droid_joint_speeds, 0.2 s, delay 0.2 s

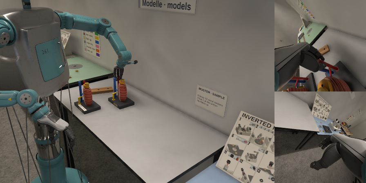R joints -17 58 -5 121 30 -53 36, 367 -370 176, 1 0 -100, 100 0 1, 65, tips 15 7 125, 21 87 126, 4 87 125. L joints 77 52 -111 89 -100 95 -1, 347 408 159, -3 -1 -100, 73 -68 -2, 7, tips 16 -35 124, 22 -57 125, 4 -57 125. Torso joints 489. Base. Camera 851 -1048 750, -22 89 -41, 97 25 0

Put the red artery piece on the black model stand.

[0.00, 0.00, 0.00, 0.00, 0.00, 0.00, 0.00, 0.32, 0.000, 0.000, 0.000, 0.000, 0.000, 0.000, 0.000, 0.000, 0.000, 0.11, 0.08, 0.03, 0.14, 0.03, 0.12, 0.02, 0.78, 0.000, 0.038, 0.001, 0.001, -0.046, 0.001, -0.001, -0.048, 0.002, 0.000, 0.000, 0.000, 0.00]
